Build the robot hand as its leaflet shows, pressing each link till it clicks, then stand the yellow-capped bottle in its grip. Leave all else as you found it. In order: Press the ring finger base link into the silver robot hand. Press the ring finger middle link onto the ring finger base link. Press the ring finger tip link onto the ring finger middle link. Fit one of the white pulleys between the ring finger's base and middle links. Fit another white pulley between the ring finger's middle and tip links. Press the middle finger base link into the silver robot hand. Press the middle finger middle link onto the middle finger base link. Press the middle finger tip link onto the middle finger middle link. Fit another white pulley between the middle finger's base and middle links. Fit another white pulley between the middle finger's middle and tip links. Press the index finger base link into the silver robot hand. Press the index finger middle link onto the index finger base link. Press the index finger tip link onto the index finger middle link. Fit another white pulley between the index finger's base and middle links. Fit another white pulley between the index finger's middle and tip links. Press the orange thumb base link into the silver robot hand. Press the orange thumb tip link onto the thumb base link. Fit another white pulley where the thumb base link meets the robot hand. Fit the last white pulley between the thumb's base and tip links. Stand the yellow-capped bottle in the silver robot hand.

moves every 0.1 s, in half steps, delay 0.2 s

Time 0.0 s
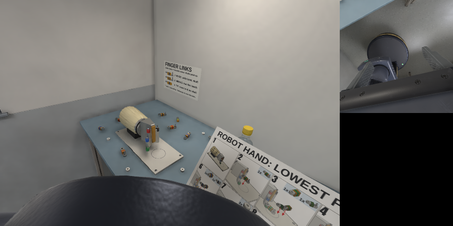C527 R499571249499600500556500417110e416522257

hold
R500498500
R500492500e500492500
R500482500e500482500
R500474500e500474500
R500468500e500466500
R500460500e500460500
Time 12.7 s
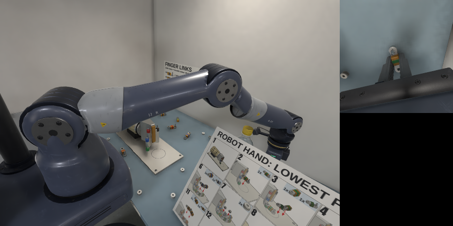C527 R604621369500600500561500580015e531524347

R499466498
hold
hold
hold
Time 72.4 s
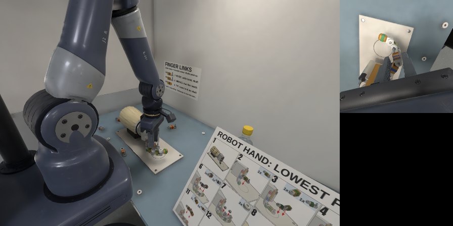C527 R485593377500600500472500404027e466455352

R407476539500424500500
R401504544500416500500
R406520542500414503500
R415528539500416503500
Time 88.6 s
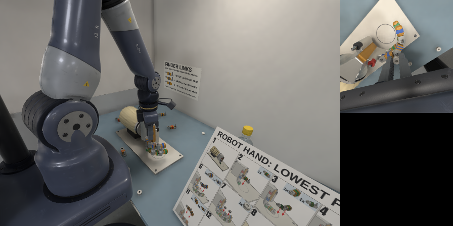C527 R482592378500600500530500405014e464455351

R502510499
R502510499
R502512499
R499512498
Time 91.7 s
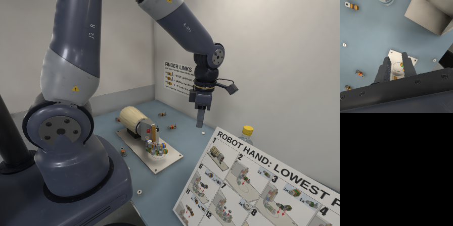C527 R538567367500600500469500405026e478456339

R611464438499548498500
R608474432499548498500
R606490429499546498500
R595528436499544498500
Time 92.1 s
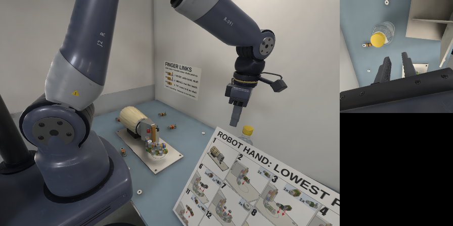C527 R560560356500600500441500420026e491462335

R580566446500544500500
R559600462502540499500
R539618474500538497500
R522626486499536498500
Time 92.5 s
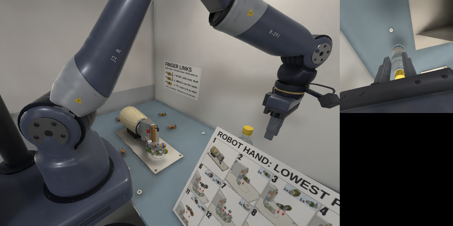C527 R580569344499600500417500444026e507474332

R512628492499532498500
R506620498500526497500
R500602500500520497500
R497574500500514500500
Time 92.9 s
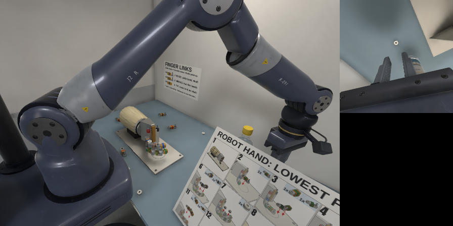C527 R586600340500600500405500470026e519488332

R496546501500508500500
R498520501
hold
R497500500
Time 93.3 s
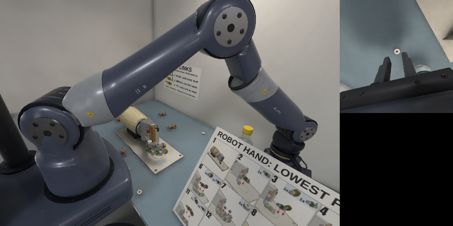C527 R585611341500600500403500477026e523495332

hold
R499500498
R499514498
R499530498
R498538501
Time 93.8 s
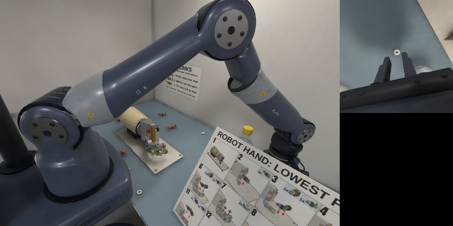C527 R585613340500600500403500476026e524496332

R498536501
R499528498
R499520498
R497512500
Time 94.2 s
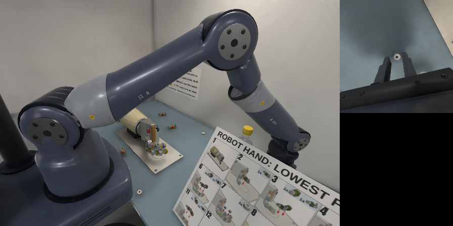C527 R585620341500600500403500476026e526501333

R497506500500500500473
hold
R500500500
hold
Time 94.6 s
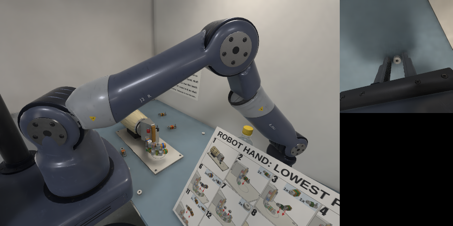C527 R585623341500600500403500476015e527503333

R497498500
R497488500
R499474498
R499458498
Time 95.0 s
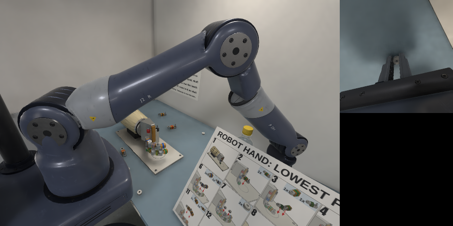C527 R585622341500600500403500476014e527502333

R497452500
R497468500
hold
hold
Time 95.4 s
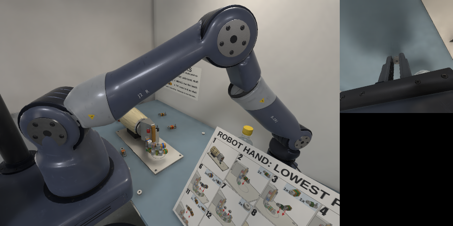C527 R585614341500600500403500476014e524497333

R499466498
R497430500
R496394501502498499500
R491376502500494500500
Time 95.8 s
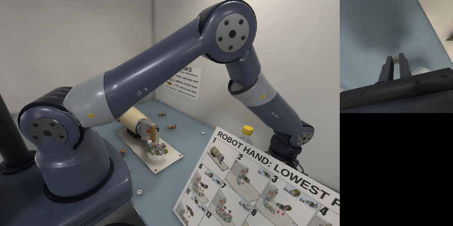C527 R585607341500600500403500476014e521492332

R487364506500494500500
R479366513500494500500
R463372522498494501500
R447386533500492503500
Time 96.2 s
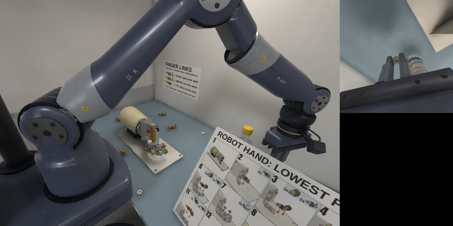C527 R584582342501600500404501473014e510476332

R424418550501492502500
R404454563500494500500
R393490569500492500500
R388516569501492502500
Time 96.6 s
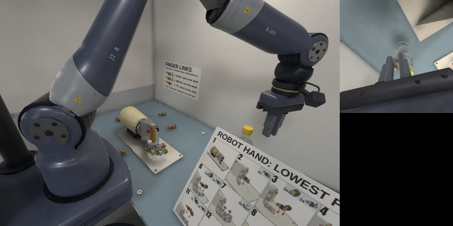C527 R570561350500600500405501468014e493463335

R384528561501492502500
R377530554501492502500
R373530547501492502500
R373528537500492500500
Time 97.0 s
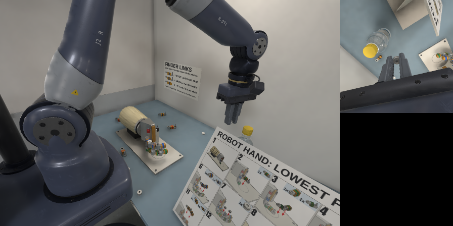C527 R545564364501600500408501462014e478456338

R372530527500494500500
R371532519501494502500
R373544515501494502500
R384556513501494502500
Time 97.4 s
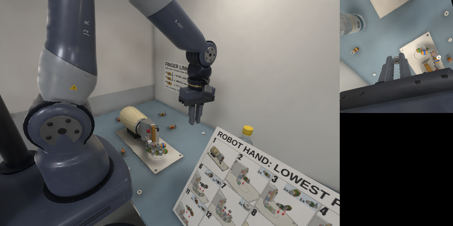C527 R516571371501600500410501457014e464451338

R410570509
R437576507501496502500
R466566503
R487544501
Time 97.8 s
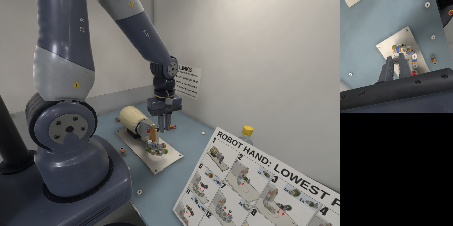C527 R493584373501600500411501453014e464453344

R497522500
hold
hold
hold
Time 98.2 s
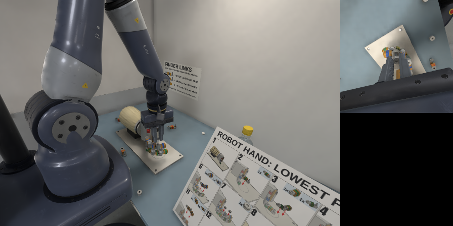C527 R490592374500600500412501453014e468455349

R502502499
R502508499
R502510499
R500510500
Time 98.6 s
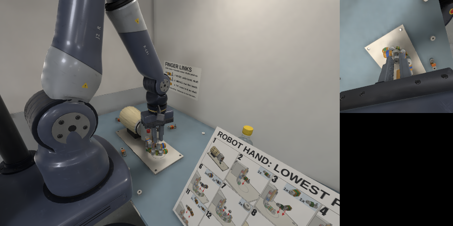C527 R490593374500600500412501453014e469455350

R500510500
R502512499
R500512497
R499510498
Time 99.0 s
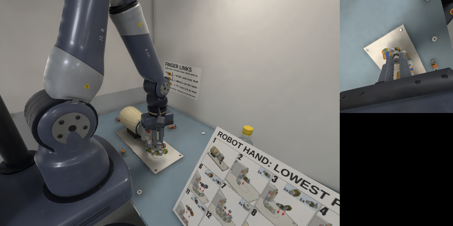C527 R491595374500600500412501453014e471457352

R499510498
R499510498
hold
hold
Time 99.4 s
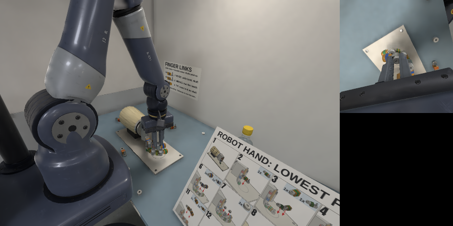C527 R491597374501600500412501453014e473458354

R500502500
R500500500500500500515
R500500500500500500512
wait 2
R499496498
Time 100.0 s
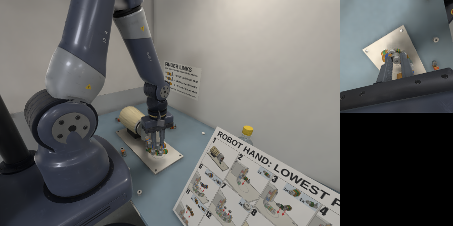C527 R491598374500600500412500453026e473458354

R499478498
R504460505500494500500
R523456536500478500500
R543466568500460500500
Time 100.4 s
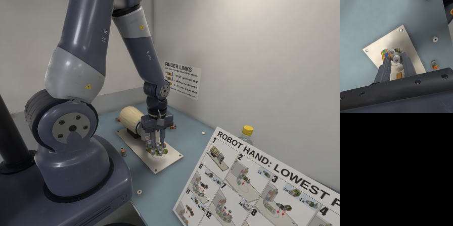C527 R491593374500600500413501451026e469456350

R555496587500446500500
R556524595500438500500
R547540602500432500500
R535542605500428500500
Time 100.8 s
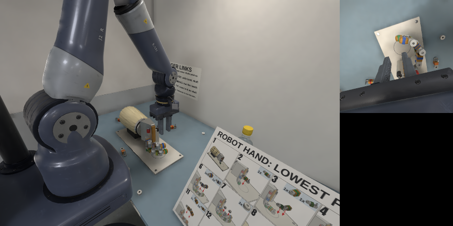C527 R501592392500600500438500422026e473460358

R522544608502426499500
R514544610502426499500
R505542610500430500500
R500540606500436500500
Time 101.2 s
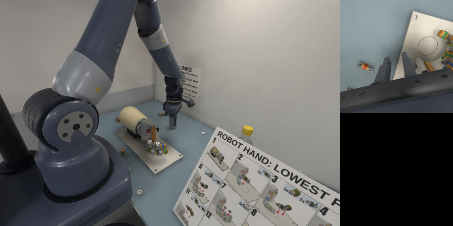C527 R507602416500600500489500401026e480473376

R495536597502448499500
R494530585503460500500
R494522561503474500500
R496514538502486499500
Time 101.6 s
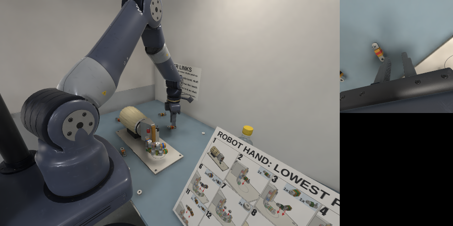C527 R506610438500600499529499404026e480487389

R497504518502494499500
hold
R500498497
hold
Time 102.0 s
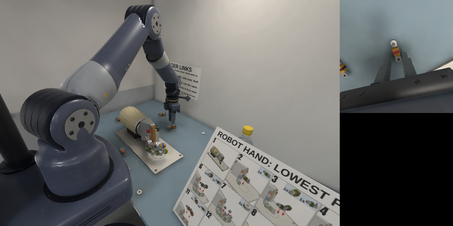C527 R505612444500600500536500407026e479490392

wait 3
R500496494
hold
R500498497
hold
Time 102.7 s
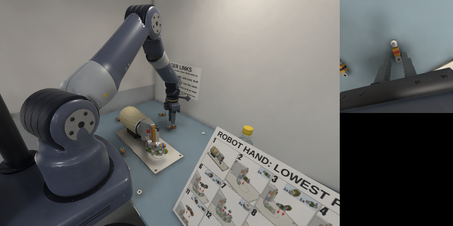C527 R505612443500600500535500407026e480490392

hold
R499514498500498500500
R499530498
R499536498
R499534498
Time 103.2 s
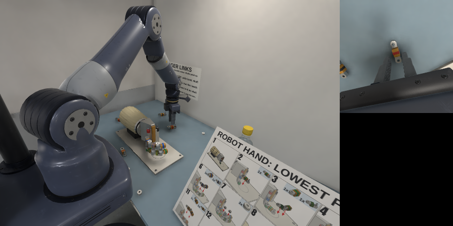C527 R505615444500600500536500407026e480492393

R499528498
R500520497
R500512497
R500506497500500500474
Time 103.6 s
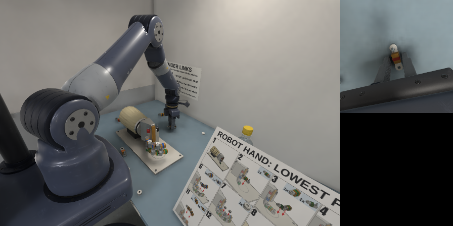C527 R505622444500600500536500407026e481497396

hold
hold
hold
R499496498
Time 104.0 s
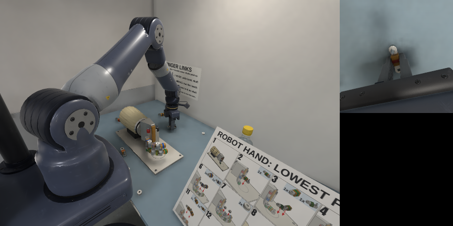C527 R505623444500600500536500407015e481498396

R499486498
R500474497
R500460497
R499452496
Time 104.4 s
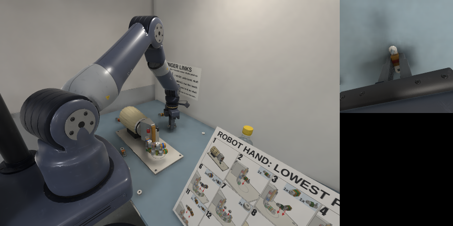C527 R505619444500600500536500407015e481496395

R499466496
hold
hold
hold
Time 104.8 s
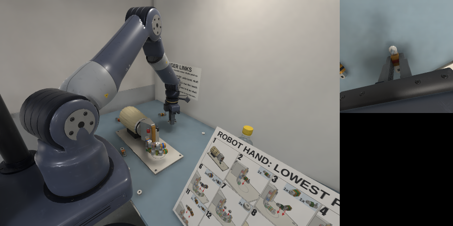C527 R505614443500600500536500407015e480491393

R497468497500510500500
R496436493501526502500
R490408477501546502500
R484396461500564500500
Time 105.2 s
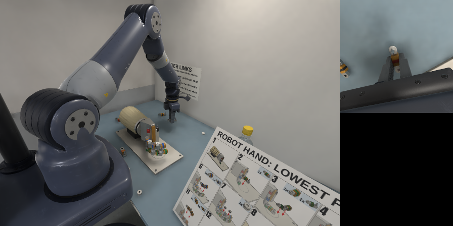C527 R504605442500600500523500403015e478487390

R474400443500578500500
R465418427500584500500
R461440415498586501500
R458458409500586503500
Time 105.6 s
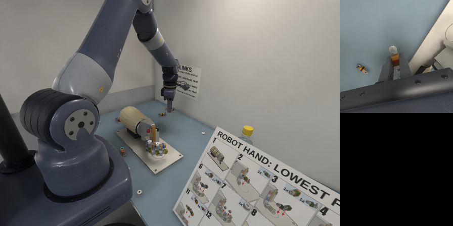C527 R499587432501600501472501404015e471469376

R457474405500584503500
R453484400498586501500
R450492397498584501500
R449500393500580500500
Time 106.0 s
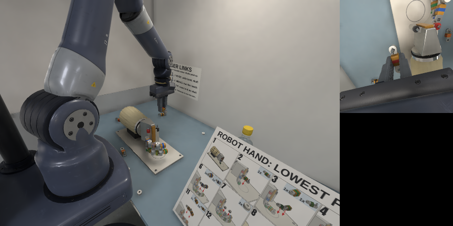C527 R489580408500600500415500448015e464458360

R454512402500568500500
R462524419498552501500
R478530450498534501500
R490530477500518500500
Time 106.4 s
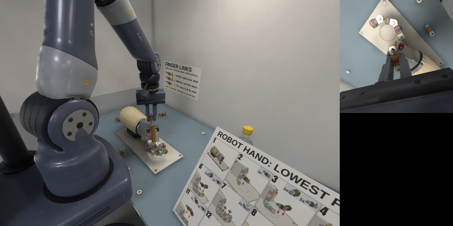C527 R480582390500600500401500489015e458453349

R498520491500508500500
hold
hold
hold
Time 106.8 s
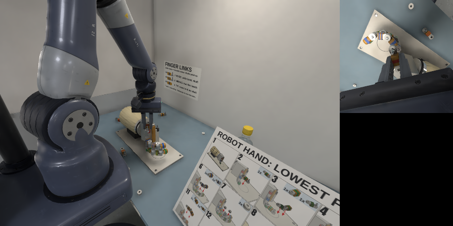C527 R479587387500600500400500497015e459454351

hold
hold
R500500500
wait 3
R500502497
R500506497
R500510497
R500510500
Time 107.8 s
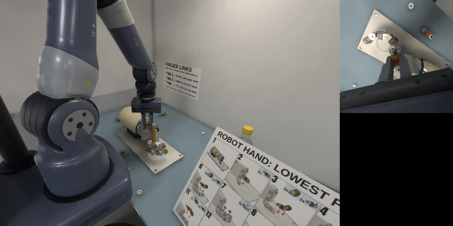C527 R479587387500600500400500497015e460454352

R499510498
R500512497
R500512497
R502510499
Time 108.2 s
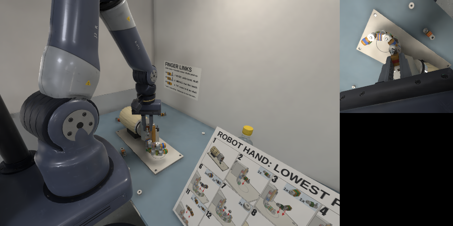C527 R479590387500600500400500497015e461455354

R502510499
R500510500
R500510500
R500514500
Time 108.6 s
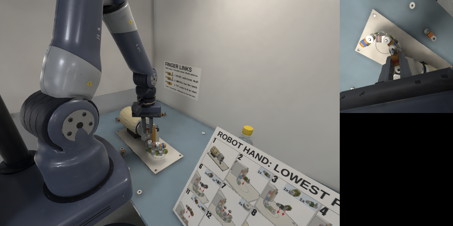C527 R479592387500600500400500497015e462456356

R500510500
hold
hold
R500502500
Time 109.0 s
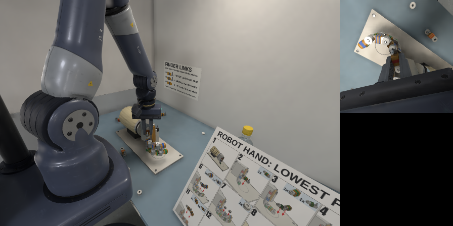C527 R479594387500600500400500497015e463457358

R500500500500500500514
R500500500500500500512
hold
hold
R500496497
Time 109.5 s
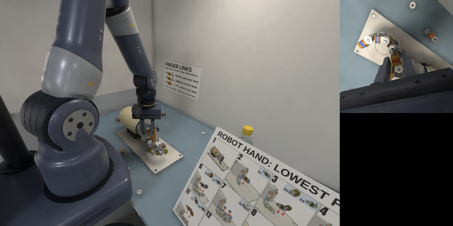C527 R479594387500600499400500497027e463457358

R500478497
R500460497504496502500
R503450495515478508500
R506450489523458514500
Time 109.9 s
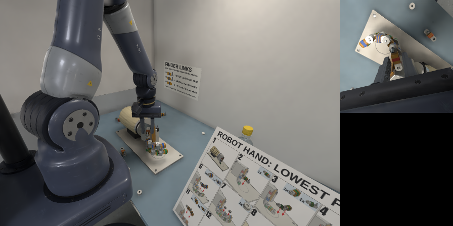C527 R479589387499600501400499496027e461455353

R505454488530450516500
R505464490532450515500
R506472492528460510500
R505480493521474506500
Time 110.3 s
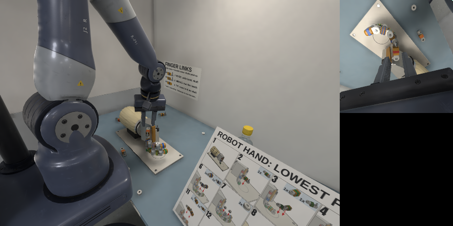C527 R480580385484597519408492462027e459451340

R502488496510486502500
hold
hold
hold
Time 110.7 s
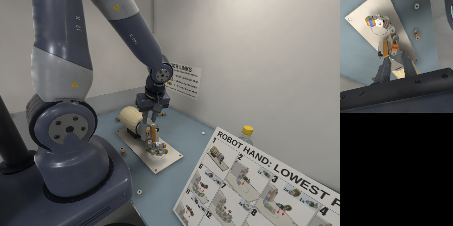C527 R481577384479594525413494451027e459450338

R500500497 B499501500
B494507500
B485518500
B476529500
B470537500
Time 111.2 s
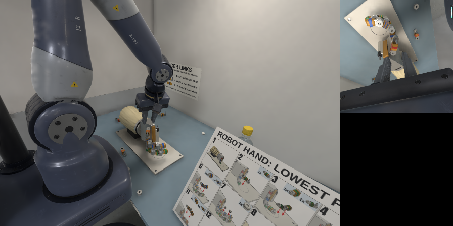C527 R477577385479594525413494451027e454450338

B467540501
B468538501
B474532500
B483521500
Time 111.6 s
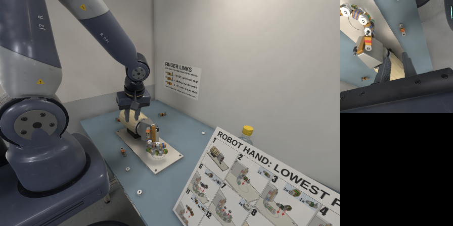C527 R457577388479595525413494451027e433450342

B492509500
hold
hold
hold
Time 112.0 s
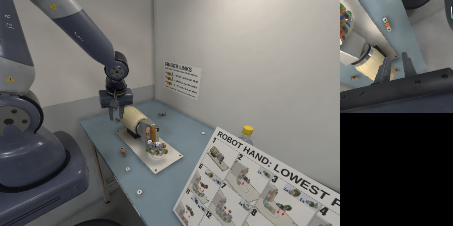C527 R447577389479595525413494451027e426450343

hold
hold
hold
R503530497502498499500
